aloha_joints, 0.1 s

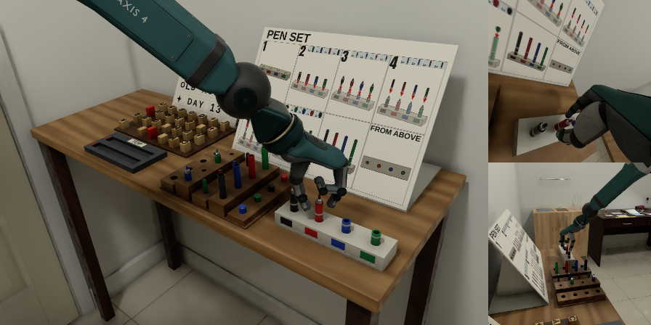R joints 23 46 88 8 0, 675 -246 864, 0 0 -100, 92 -39 0, 14, tips 15 26 124, 15 67 125, 6 44 72. Torso joints 605. Camera 322 -692 1257, 39 78 -48, 88 -48 -7
[0.403, 0.808, 1.543, 0.147, 0.002, 0.15, 0.015, 0.026, 0.124, 0.015, 0.067, 0.125, 0.006, 0.044, 0.072, 0.605]

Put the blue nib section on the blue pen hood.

[0.404, 0.808, 1.543, 0.147, 0.002, 0.15, 0.015, 0.026, 0.124, 0.015, 0.067, 0.125, 0.006, 0.044, 0.074, 0.605]
